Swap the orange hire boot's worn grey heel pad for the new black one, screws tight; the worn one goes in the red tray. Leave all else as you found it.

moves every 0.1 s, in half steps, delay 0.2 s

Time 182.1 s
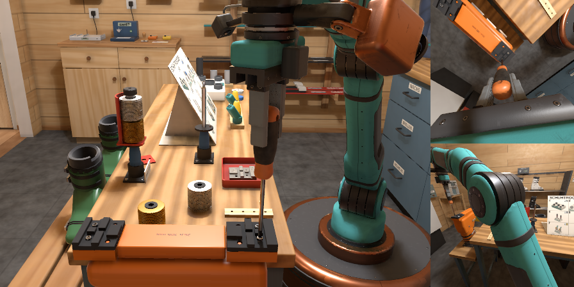C522 R519545368502600497566501575031

R500504500500636500500
R501504502500636500500
R501504502500638500500
R501504502501638502500
R502504501501638502500
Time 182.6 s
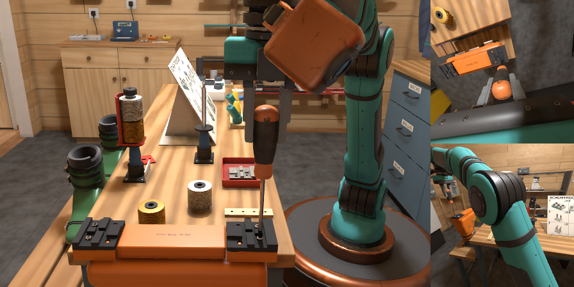C522 R518545368499600497598500482031

R502504501501638502500
R502504501500638500500
R502504501500636500500
R502504501500636500500
R502504501500636500500
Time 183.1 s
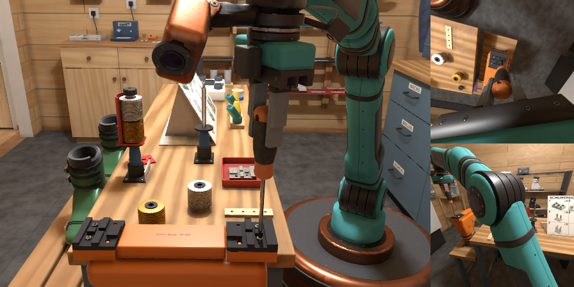C522 R518545368497600499535500406031

R502504501500638500500
R502504501500638500500
R504504501500638500500
R504504499500636500500
R504502499500632500500
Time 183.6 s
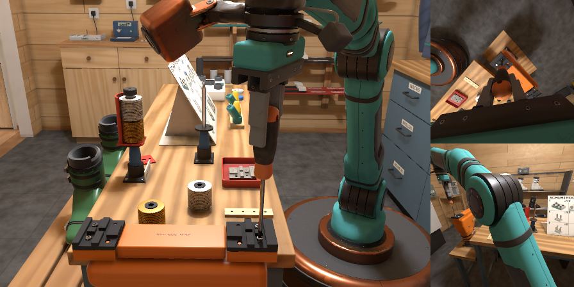C522 R519545369499600502437501422031

R502496499500596500500
R502488499500546500500
R502486501500476500500
R502488501498418501500
R503492503498382501500
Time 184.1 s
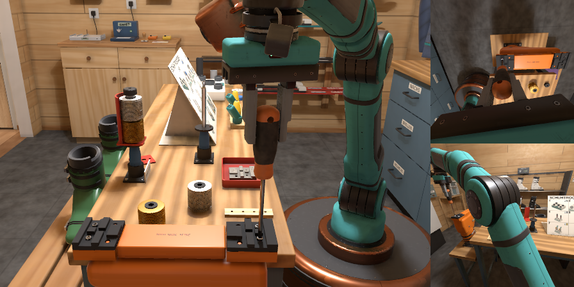C522 R519545368501600503402501482031

R502496501499368502500
R502496501499366502500
R502496501499366502500
R502496501498366501500
R502498499498366501500
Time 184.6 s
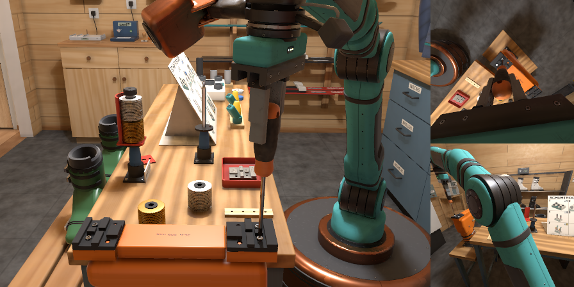C522 R519544368498600502452501412031

R502498499500364500500
R502496499498366501500
R502496499498366501500
R504496501498366501500
R504496501500366500500
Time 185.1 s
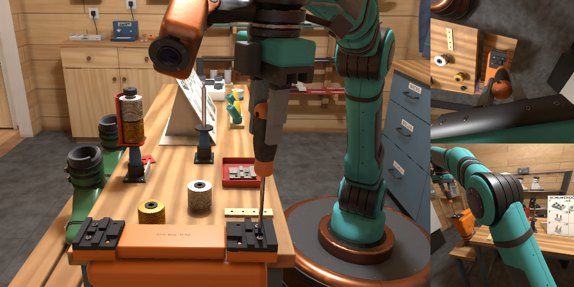C522 R518544368497600499550501413031

R504496501500366500500
R504496501500366500500
R503498503500364500500
R505496503500364500500
R503498503500366500500
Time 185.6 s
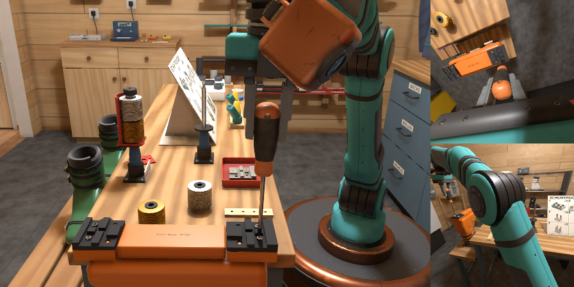C522 R519544368498600497600501497031

R502498501502366499500
R502498501502366499500
R502496501502366499500
R503496503502368499500
R503496503502380499500
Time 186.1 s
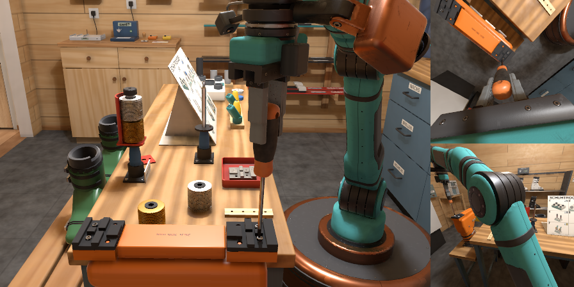C522 R519544368501600497555502584031

R502498501500398500500
R502504499500432500500
R502510499
R502510499
hold
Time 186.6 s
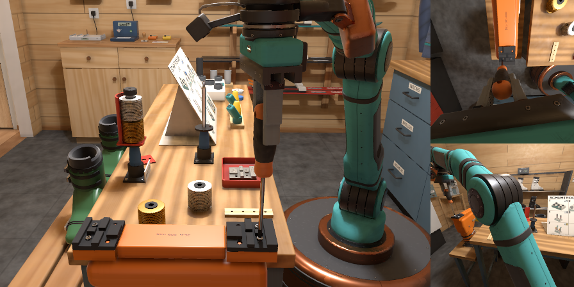C522 R519545368503600499481502598031

hold
R502502499
R502498501
R501496504
R500498508
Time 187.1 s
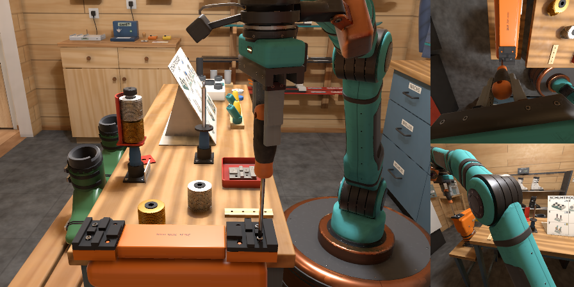C522 R519545368503600499479502598031

R503504510
R504510507
R504510505
R503506503502500501500
hold
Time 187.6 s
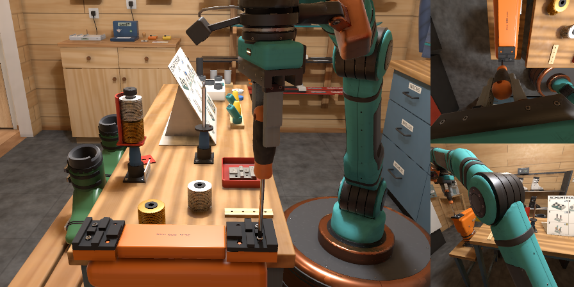C522 R519545369503600498479502598031

hold
hold
R500504500502546499500
R502502499502592499500
R500502500502628499500
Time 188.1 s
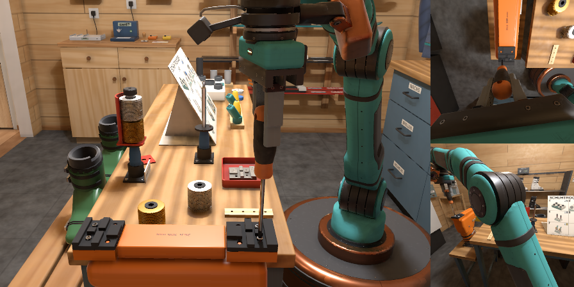C522 R519545369503600498479502598031

R500502500502636499500
R501502502502638499500
R501502502502638499500
R501502502501638502500
R501502502501638502500
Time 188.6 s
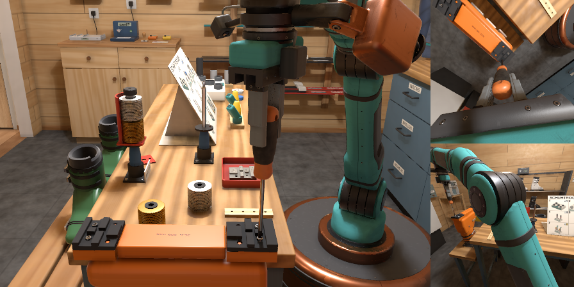C522 R519545368502600497566501575031

R501502502501638502500
R501502502502636501500
R499502502502636501500
R499502504502638501500
R499502504501638502500
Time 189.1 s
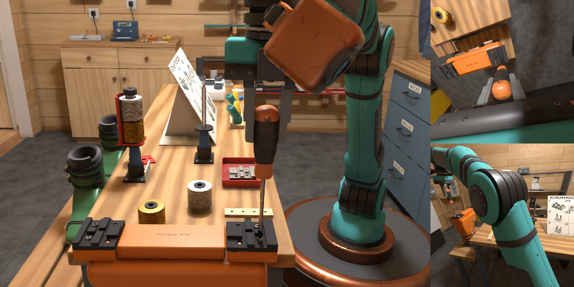C522 R519545368499600497598500482031

R499502504502638501500
R499502504502638501500
R501502504502638501500
R502502506502638501500
R504502505505636503500
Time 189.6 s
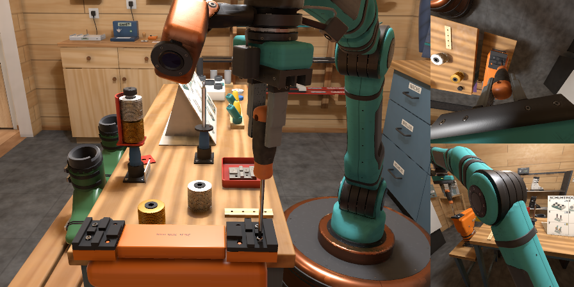C522 R518546369498600498535499406031

R501502504504638501500
R503502503504638501500
R503504503504638501500
R503504503504636501500
R503502503504632499500
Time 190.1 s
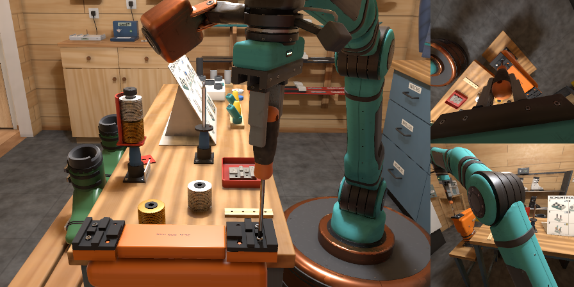C522 R519546369499600501437500422031

R501496502504596499500
R501490502502548499500
R501488502502476501500
R501488504501418502500
R502492501501380502500
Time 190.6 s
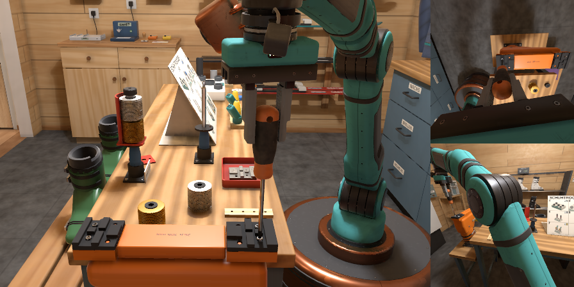C522 R519545369501600502402501482031

R500496500501368502500
R502498499501366502500
R502496499498366501500
R502496499498366501500
R502496499498366501500
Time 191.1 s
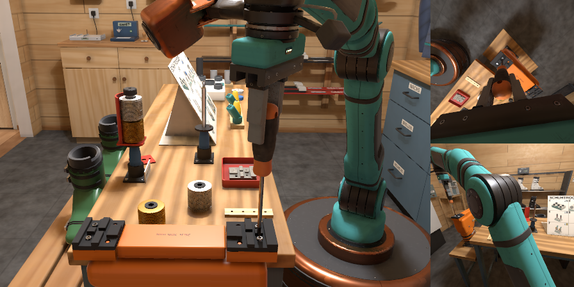C522 R518545369498600503452501412031

R504498499498366501500
R504496499500366500500
R504496501500366500500
R504496501500366500500
R504496501499364498500
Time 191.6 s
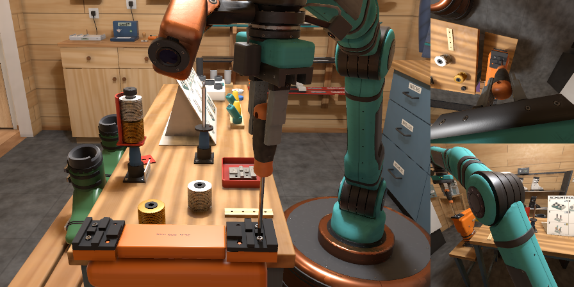C522 R518545368497600500549502413031

R504496501499364498500
R502498499499366498500
R502498501500366500500
R504496501500366500500
R505496503500366500500
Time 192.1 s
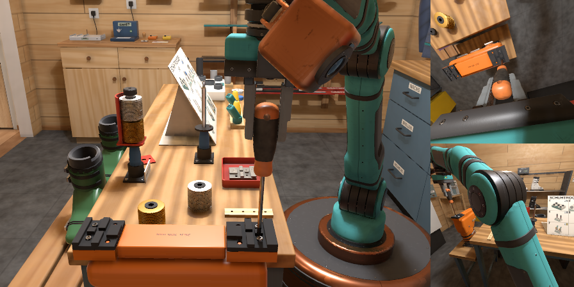C522 R519545368499600497600501497031

R505496503501366498500
R503498503502366499500
R501498502502366499500
R503496503502366499500
R503496503502378499500
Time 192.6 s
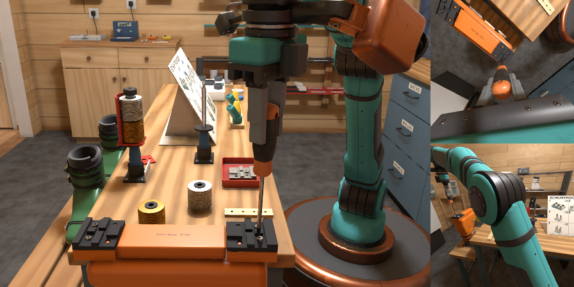C522 R519545368501600497555502584031

R503496503502398499500
R503504503500434500500
R505510503
R505510503500490500500
R504510501
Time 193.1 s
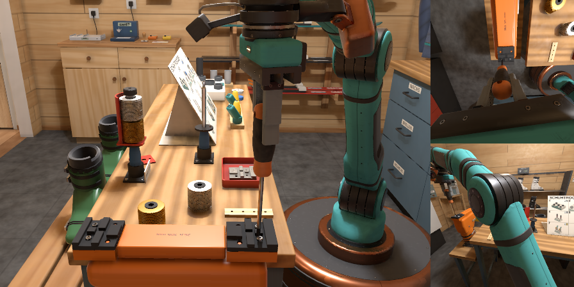C522 R519545369503600499481501598031

hold
hold
hold
R500508500502548499500
R498506499502594499500
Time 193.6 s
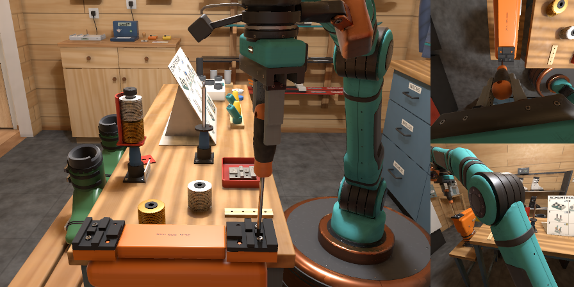C522 R519545369502600499479502598031

R498506499501630498500
R498506499500636500500
R498506501498638501500
R500506500501638502500
R498506501501638502500
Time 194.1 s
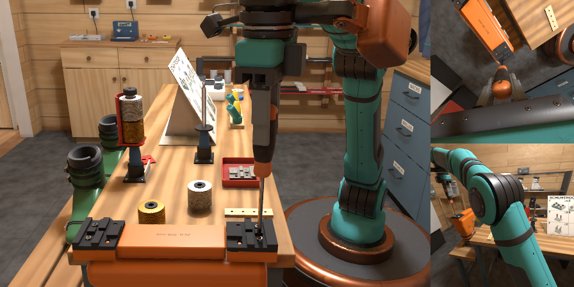C522 R519545368503600498549500587031

R498506501501638502500
R497504503501638504500
R497504503501638504500
R497504503501638504500
R499504502501638504500
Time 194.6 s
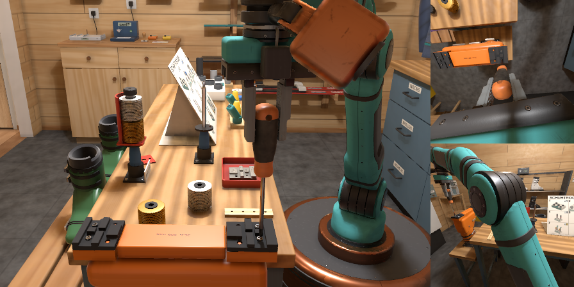C522 R518545368501600497600499503031

R499504502501640504500
R499504502504640505500
R499504504503640503500
R499504504503638503500
R502500506501638504500
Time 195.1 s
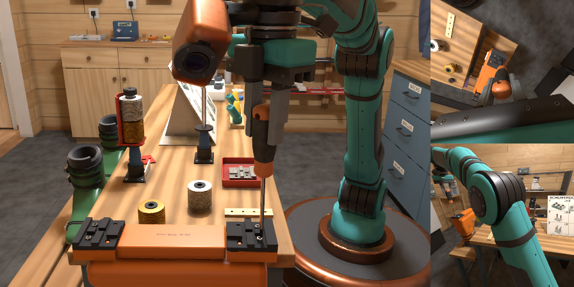C522 R518545369499600498553499415031

R501500504502636501500
R502500501502636501500
R502502501502636501500
R502502501502638501500
R502502501502638501500
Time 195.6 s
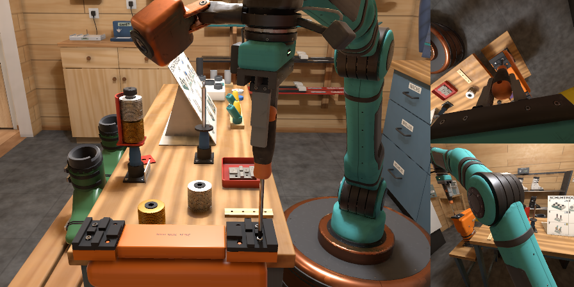C522 R518545369499600501455501411031

R502500501501632502500
R502492501501596502500
R501486502501546502500
R499484502501476502500
R501490502501418502500
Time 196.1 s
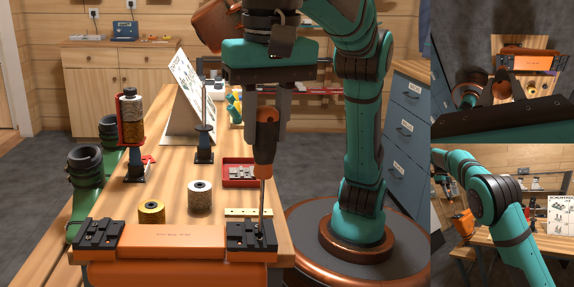C522 R519545369501600503402501481031

R502496501500382500500
R502498501500368500500
R501496502498366501500
R501496502498366501500
R502496499498366501500
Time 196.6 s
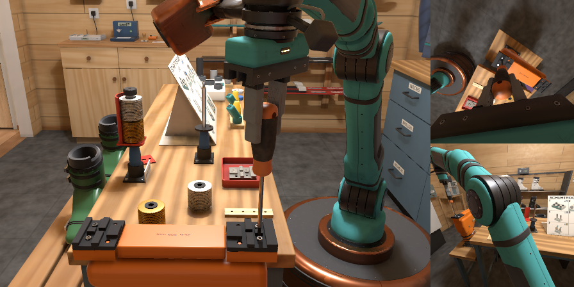C522 R518544369499600503435502424031

R502496499498366501500
R504496499498366501500
R502496501498366501500
R502496501498366501500
R502496501500364500500
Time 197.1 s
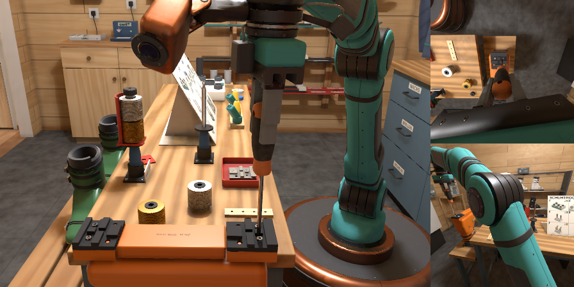C522 R518544369497600500531501405031

R502494499500364500500
R504494499500366500500
R504496499500366500500
R504496501500366500500
R504496501499366498500
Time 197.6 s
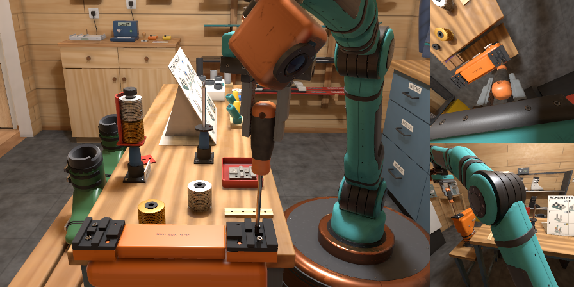C522 R518544368498600498597502477031

R504496501501366498500
R504498501502366499500
R505498503502364499500
R505496503502366499500
R505496503502368499500
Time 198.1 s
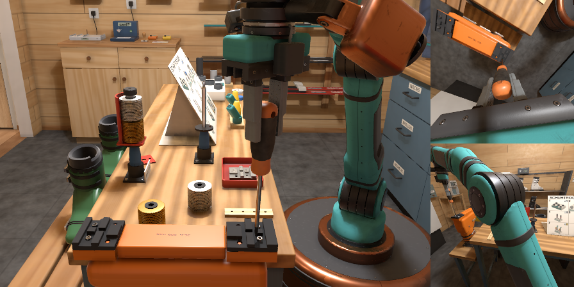C522 R518544368501600497571502571031

R505498503500380500500
R505500503500396500500
R503504503500432500500
R503510503
R502510501
